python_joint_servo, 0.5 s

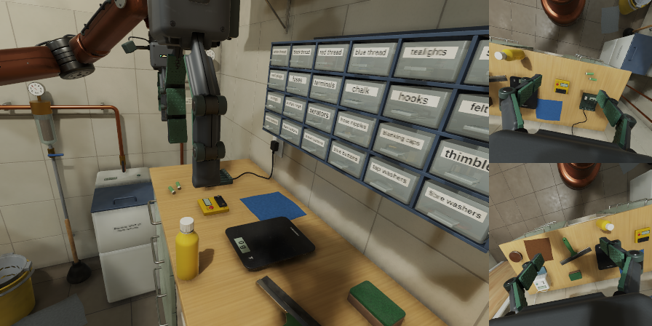R joints 100 65 -66 75 -78 110 -146, 584 -260 376, 2 0 -100, -1 100 0, 125. L joints 90 54 -50 93 99 -114 57, 620 208 328, 0 0 -100, 7 100 0, 124. Torso joints 406. Camera 522 -536 484, 41 83 -38, 91 -41 8
right.servo_j([1.751, 1.140, -1.150, 1.305, -1.356, 1.921, -2.548])
right.gripper.move(0.125)
left.servo_j([1.564, 0.946, -0.866, 1.616, 1.733, -1.986, 0.989])
left.gripper.move(0.124)
torso.move(0.406)

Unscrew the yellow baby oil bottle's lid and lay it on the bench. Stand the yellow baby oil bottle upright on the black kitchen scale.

right.servo_j([1.644, 1.306, -1.141, 1.789, -1.439, 1.571, -2.402])
right.gripper.move(0.090)
left.servo_j([1.719, 0.883, -1.125, 1.618, 1.816, -1.790, 0.057])
left.gripper.move(0.057)
torso.move(0.403)
